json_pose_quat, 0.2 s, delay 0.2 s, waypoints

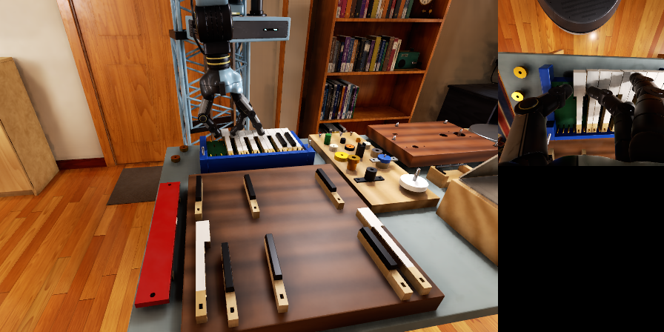R 453 -142 35, 0 8 -100, 27 96 7, 26, tips 0 -28 176, 30 94 177, 0 21 177, -30 98 175. Camera 1136 -387 337, -78 37 -51, 42 91 1
{"arm": {"position": [0.453, -0.142, 0.035], "rotation": [0.005, -0.134, -0.990, -0.037], "gripper": 0.026, "thumb": [0.000, -0.028, 0.176], "index": [0.030, 0.094, 0.177], "middle": [0.000, 0.021, 0.177], "ring": [-0.030, 0.098, 0.175]}}

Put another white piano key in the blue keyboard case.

{"arm": {"position": [0.453, -0.142, 0.045], "rotation": [0.005, -0.135, -0.990, -0.042], "gripper": 0.028, "thumb": [0.000, -0.026, 0.176], "index": [0.030, 0.095, 0.177], "middle": [0.000, 0.024, 0.178]}}
